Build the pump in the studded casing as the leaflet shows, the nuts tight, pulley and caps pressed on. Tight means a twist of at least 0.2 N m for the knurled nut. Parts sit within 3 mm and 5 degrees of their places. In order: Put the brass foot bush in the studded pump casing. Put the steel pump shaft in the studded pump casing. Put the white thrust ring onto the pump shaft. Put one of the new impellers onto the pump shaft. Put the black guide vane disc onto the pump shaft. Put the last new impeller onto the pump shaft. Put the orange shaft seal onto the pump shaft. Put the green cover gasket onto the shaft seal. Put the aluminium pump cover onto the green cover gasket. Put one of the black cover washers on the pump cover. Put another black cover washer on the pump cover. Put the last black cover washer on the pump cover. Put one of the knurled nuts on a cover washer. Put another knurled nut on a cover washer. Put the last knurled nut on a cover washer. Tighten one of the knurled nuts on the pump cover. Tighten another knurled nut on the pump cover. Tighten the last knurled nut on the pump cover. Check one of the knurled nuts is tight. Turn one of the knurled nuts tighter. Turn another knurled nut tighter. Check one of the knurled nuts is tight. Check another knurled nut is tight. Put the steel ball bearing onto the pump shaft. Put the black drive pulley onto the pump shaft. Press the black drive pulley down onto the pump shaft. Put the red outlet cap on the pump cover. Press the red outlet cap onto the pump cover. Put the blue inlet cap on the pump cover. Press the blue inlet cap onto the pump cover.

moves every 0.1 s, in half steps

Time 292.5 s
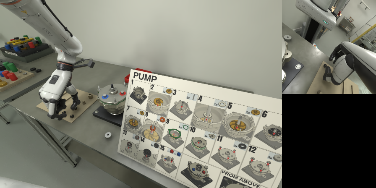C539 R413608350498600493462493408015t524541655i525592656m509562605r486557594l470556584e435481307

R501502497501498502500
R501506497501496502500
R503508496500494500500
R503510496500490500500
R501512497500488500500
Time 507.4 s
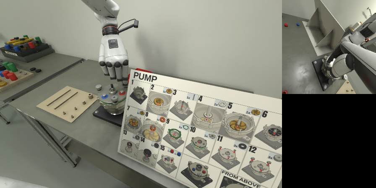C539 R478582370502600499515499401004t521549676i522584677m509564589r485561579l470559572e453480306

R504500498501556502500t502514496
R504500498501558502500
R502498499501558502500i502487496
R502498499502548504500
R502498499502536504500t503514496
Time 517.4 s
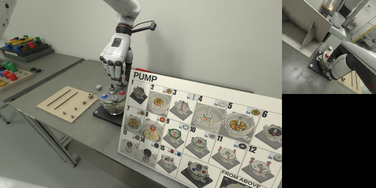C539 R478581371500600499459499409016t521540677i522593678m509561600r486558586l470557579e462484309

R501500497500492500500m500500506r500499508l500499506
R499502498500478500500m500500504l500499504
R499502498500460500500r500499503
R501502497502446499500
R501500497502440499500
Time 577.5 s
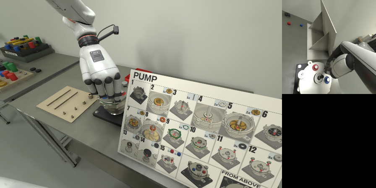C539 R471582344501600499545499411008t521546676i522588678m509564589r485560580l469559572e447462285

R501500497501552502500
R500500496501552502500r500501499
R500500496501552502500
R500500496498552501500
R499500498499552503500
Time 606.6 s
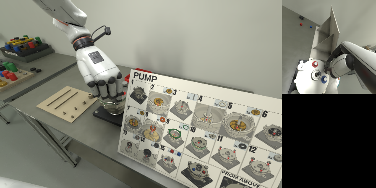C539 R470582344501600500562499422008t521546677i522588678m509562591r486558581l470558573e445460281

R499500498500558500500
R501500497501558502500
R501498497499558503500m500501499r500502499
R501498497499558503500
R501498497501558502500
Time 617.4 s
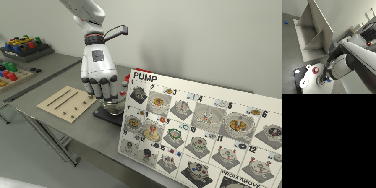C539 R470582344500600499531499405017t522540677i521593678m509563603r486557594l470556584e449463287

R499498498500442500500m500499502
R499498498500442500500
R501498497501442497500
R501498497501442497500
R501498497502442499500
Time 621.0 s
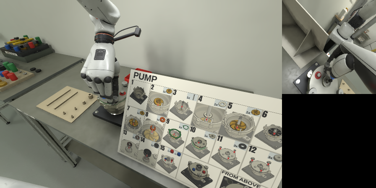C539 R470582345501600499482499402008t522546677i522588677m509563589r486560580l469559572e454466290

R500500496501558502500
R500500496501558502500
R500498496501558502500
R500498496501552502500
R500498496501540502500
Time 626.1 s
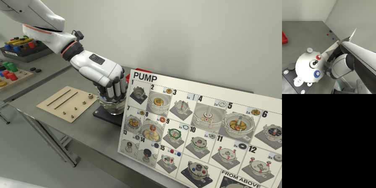C539 R471582344501600500599499486012t521544677i522591678m509562605r486557594l470555585e443453263

Rt500504500
Rt500506499i500501500
Rt500502499
Rt500506498i500496499m500500499r500500499l500500499
Rt501509498i501491498m500500495r500500496l501500496
Rt501512497i501488497l501501496
Rm500500495r500500496l501501496
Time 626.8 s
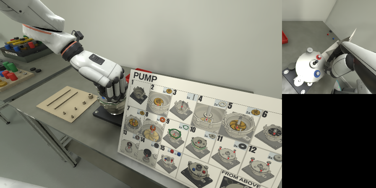C539 R471582344501600500599499486008t521548677i522591677m509562601r486557590l470556581e443453263

R502498499500506500500m500500495r500500496l501501496
R502498499500518500500t502512496r500500496
R500498500500534500500m500500496r500501496l500501497
R500500500500550500500m500500496r500501496l500501497
R500498500500558500500
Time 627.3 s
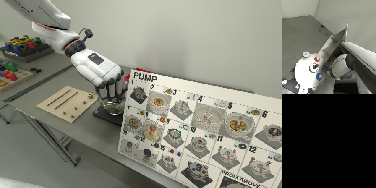C539 R471582344502600500590499457007t521548676i522590677m509562594r486558584l470557576e443455270

R501498497499558503500m500500496r500501496l500501497
R501498497499558503500t501511497i502489497m500501496l500501497
R501498497500560500500
R501498497500558500500m500502498r499502498l500501498
R501498497499556503500
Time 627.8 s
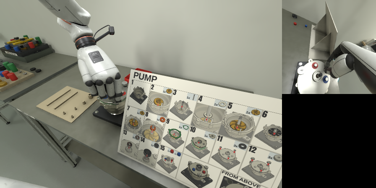C539 R470582344502600500553499415009t522547676i522590677m510564590r486559580l469559572e445460282

R501498497499558503500
R501498497500558500500
R501498497500558500500
R501498497501560502500
R500498496501558502500
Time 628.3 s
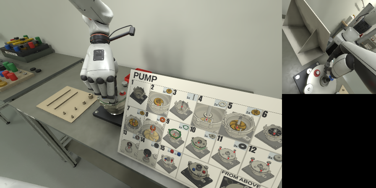C539 R470582345501600499499499400009t521547676i522590677m510564589r486560580l469559572e451465290

R502498495501558502500
R500498496501558502500
R500498496501558502500
R500498496501560502500
R500498496501558502500
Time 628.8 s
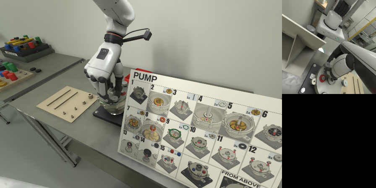C539 R470582345501600498445499416009t521546677i522589677m510564589r486560580l469559572e458466290

R499498494501552502500
R499498494503540501500
R499498494503524501500t503514497i501492498r500501499
hold
R498498496501502502500
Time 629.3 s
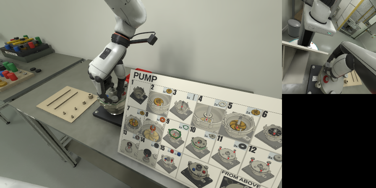C539 R471582345500600499425499434010t521546677i522589677m510564589r486561579l469559572e462465287

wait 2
Rt501507498i500496499
Rt499500500i500499500
Rt500499500i500501500
Rt500499500i500502500
Rt500499500i500503500
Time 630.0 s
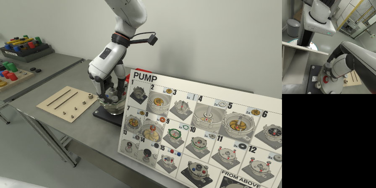C539 R470582345500600499425499434013t521543677i522590677m510564589r486561579l469559572e462465287

Rt500498500i500503500
Ri500501500
Rt501499499i500498500
Rt501498499i500498500m500499502r500499502l500499502
Rt501497499i499500500m500499508r500498507l500498506
R501498497500492500500t500498500m500497506r500498507l500498506
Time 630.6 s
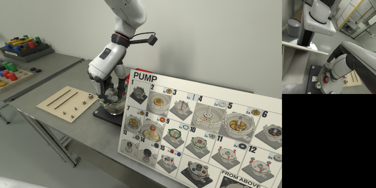C539 R470582345500600499425499433016t521540676i522591677m510563592r486560582l469558574e462465287

R500498496500480500500i499502500m500496507r500499508l500499506
R498498496500466500500m499498506r500499507l501499506
R499500498500452500500m499499505r500499507l501499506
R500500500500444500500r500499504l501499504
R499500498499442498500m500500503r500499502l500499502
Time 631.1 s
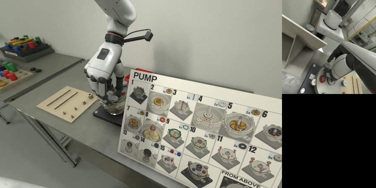C539 R470582345499600499454499411017t521539677i521594678m509560601r486558593l470556584e458466290

R499498498499442498500m500501503
R501498497499442498500
R501500497499442498500m500501502
R499500498499440498500m500501502
R499498498499442498500m500501502
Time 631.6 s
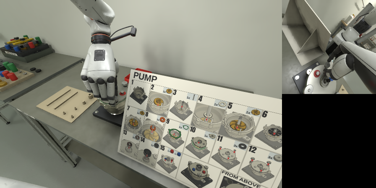C539 R470582344500600499509499400017t521539677i521594678m509560604r486557594l470555584e451465289

R500498496499442498500
R501498497502442499500
R499498498502442499500m500501500
R499498498499442498500
R500498500499442498500
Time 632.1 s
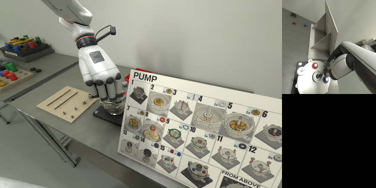C539 R470582344500600499561499421017t521539677i521593677m509562605r486557594l470555584e445460282

R500498500502442499500
R501498497502442499500
R500496496502442499500
R501498497500442500500
R501498497500448500500
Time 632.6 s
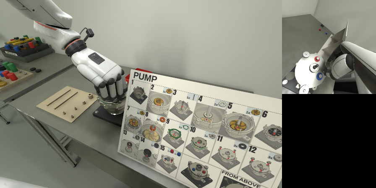C539 R471582344500600500594500466017t521539677i521593678m509562605r486557593l470555584e443455269

R501498497502462499500i500500501
R499498498502476499500
hold
hold
hold
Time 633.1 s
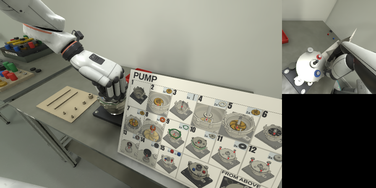C539 R471582344501600500599499486018t521539677i521593679m509562605r486557593l470555584e443453264

Rt500505500i501493500
hold
Rt500505500i500498499
Rt500504500i500499499
Rt500504500
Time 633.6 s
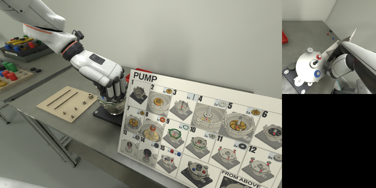C539 R471582344501600500599499486010t521545677i521592678m509562605r486557593l470555584e443453264

Rt500504500
Rt500504500
Rt500501499i501497499
Rt500505498i501492498m500500499r500501499l500500499
Rt501509497i502487497m500499495r500500496l501501496
Rt501512497i502486496r500500496
Rm500500495r500500496l501501496
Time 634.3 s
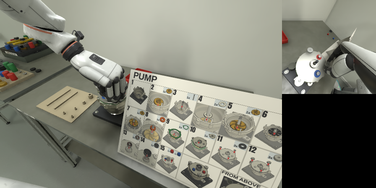C539 R471582344501600500599499486006t522548676i522590678m509561601r486557590l470556581e443453264

R499498498500506500500m500500495r500500496l501501497
R502498499500518500500r500501496l500501497
R502498499500534500500m500500496r500501496l500501497
R501498497500548500500m500500496r500501496l500501497
R501498497500556500500
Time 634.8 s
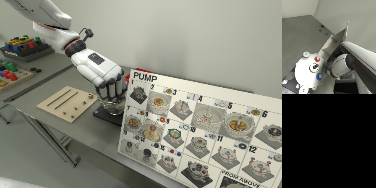C539 R471582344501600500590499457007t521548676i522590678m509562594r486558584l470558576e443455270

R501498497500558500500m500500496r500501496l500501497
R501498497498558501500
R501498497498560501500m500501497l500501498
R501498497498558501500m500502498r499502498
R501498497500556500500
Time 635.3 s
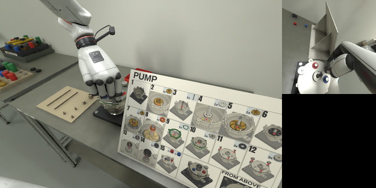C539 R470582344501600499553499415008t522548677i522590678m509563590r486560580l469559573e446461283

R500498496501558502500
R500500496501558502500
R500500496499558503500
R500498496499558503500
R501498497500558500500
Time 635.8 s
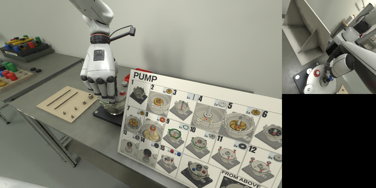C539 R470582345501600499498499400006t522548676i522587677m509564589r485561580l470559573e452465290

R500498496500558500500
R500498496501556502500
R500496496501558502500
R500496496501560502500
R500498496501558502500
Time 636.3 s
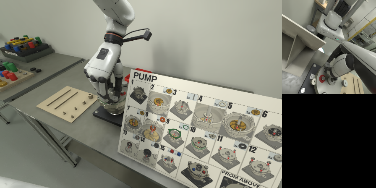C539 R470582345501600498445499417007t521547677i522586677m509564589r485561580l470559573e458466290

R500498496503552501500
R500498496503540501500t502513496r500501500l500500499
R500498496501524502500
hold
R497498495503500501500
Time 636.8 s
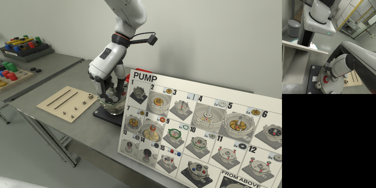C539 R470582345500600498425499434005t520548676i523585676m509564589r485561579l470559572e462465288

hold
Rt503512497i500494499
Rt501506498i500497499
Rt500501500i501500500
Rt500499500i500501500
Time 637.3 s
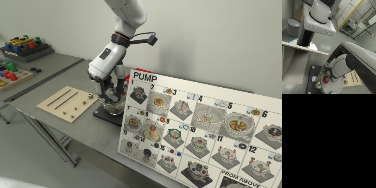C539 R470582345500600499425499434007t520546677i523585677m509564589r485561579l470559572e462465287

Rt500499500i500502500
Rt500499500i499503500
R501498497500500500500t500499500i500503500
Rt500498499
Rt500498499i500499500
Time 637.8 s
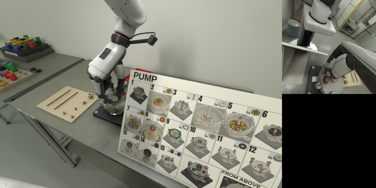C539 R470582345500600499425499434011t520543676i523588677m509564589r485561579l470559572e462465287

Ri500499500
Rt501497500i500502500m500499506r500500504l500499502
R499500498500492500500i500503501m500499504r500500505
R499500498500480500500r500498506l500498506
R499498498500466500500i499502501m500500503r501496508l501497507
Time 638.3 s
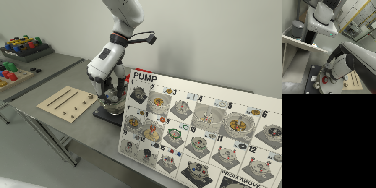C539 R470582345500600499433499426015t521540676i522591678m510563594r485560585l470557576e461465288

R502498499500452500500i499502500r501496508l501497508
R502500499500444500500i499502500m500496507l500499506
R501500497499442498500m499497506r500500503l500500504
R499498498499442498500m499498506r500500502
R499498498499442498500
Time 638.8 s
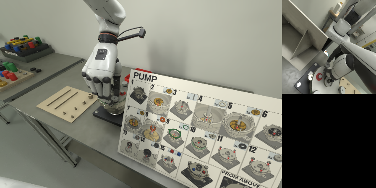C539 R470582345500600499481499402015t521540676i521593678m509559602r486557593l470555584e456466290

R499498498499442498500m500501502
R501500497499442498500m500501502
R501500497499440498500m500502502
R500498496500440500500
R499498498502442499500m500502502
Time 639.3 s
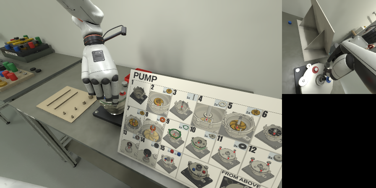C539 R470582344500600499537499407016t521540676i521593678m509561604r486557594l470555584e449463287

R499498498501442497500
R499498498499442498500
R501498497499444498500
R501498497502442499500
R501498497502442499500
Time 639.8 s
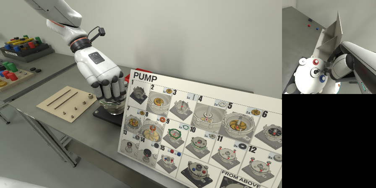C539 R471582344500600500581499441016t521540676i521593678m509562606r486557594l470555584e444458277

R501498497502442499500
R499498498500442500500
R501498497500450500500
R501498497502460499500
R499498498502476499500
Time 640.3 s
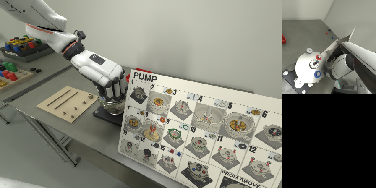C539 R471582344501600500599499484016t521540676i521593678m509562606r486557594l470555584e443453265

hold
hold
hold
Rt500504500i500496500
hold
Ri500501500
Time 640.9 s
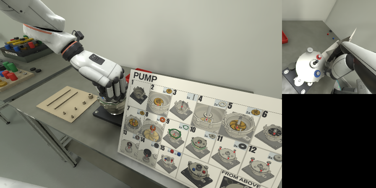C539 R471582344501600500599499485013t521543676i521592678m509562606r486557594l470555584e443453264

Rt500503501
Ri500501500
Rt500503500
R501498497500498500500t500506500
hold
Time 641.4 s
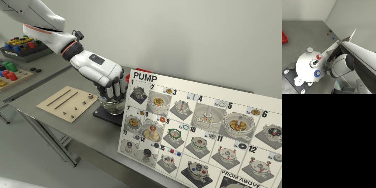C539 R471582344501600500599499486010t521547677i521594678m509562606r486557594l470555584e443453264

Rt500501500i500498500
Rt500504498i501494499m500500498r500500499l500500499
Rt501509496i502489497m500499495r500500496l500500497
Rt501513496i502487497l501500496
R502498499500508500500t501510497i501491498m500500495r500500496l501501496
R502498499500520500500t500507499i500495499m500500495r500500496l501501496
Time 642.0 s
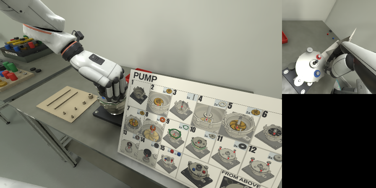C539 R471582344501600500599499484007t522548676i522591678m509562601r486557590l471556580e443453264

R502498499500534500500t500506499i500496499r500500496
R502498499500548500500t501508498i500494498m500500496r500501496l500501497
R503500501500556500500t502509497i501493498m500500496r499501496l500501497
R502500499500558500500t503511497i501493498m500500496r499501496l500501497
R502500499500558500500t503512497i501492498m500500496r499501496l500501497
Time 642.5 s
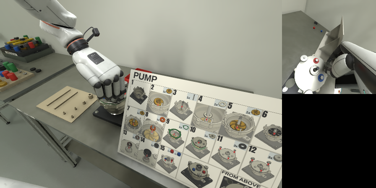C539 R470582344502600500582499442007t520548676i522590678m509562594r486558583l470558575e443457275

R502498499501560502500t503513496i501490497m500501496
R501498497499558503500r500502498l500501498
R503498496498558501500m500502498r500502498
R503498496500558500500i501491498l500501499
R503498496501560502500
